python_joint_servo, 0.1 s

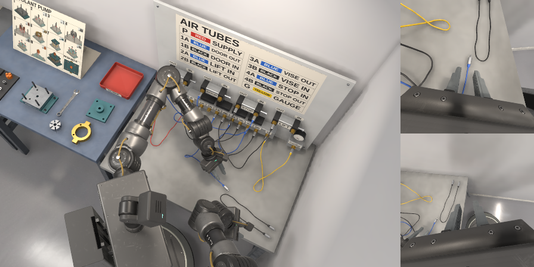R joints 149 7 -106 132 -70 23 55, 408 -118 280, 43 -21 -88, -43 -90 0, 28. L joints 106 51 -117 132 -39 -10 -79, 457 176 71, 25 -51 -82, -90 -44 0, 28. Torso joints 655. Base. Camera 110 -330 1692, 18 40 -90, 94 -32 5
right.servo_j([2.595, 0.118, -1.855, 2.310, -1.218, 0.397, 0.955])
right.gripper.move(0.028)
left.servo_j([1.844, 0.884, -2.038, 2.298, -0.675, -0.174, -1.378])
left.gripper.move(0.028)
torso.move(0.655)
base.move(0.000, 0.000, 0.000)

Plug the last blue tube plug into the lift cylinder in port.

right.servo_j([2.596, 0.119, -1.855, 2.311, -1.218, 0.398, 0.956])
left.servo_j([1.790, 0.906, -2.062, 2.281, -0.577, -0.182, -1.507])
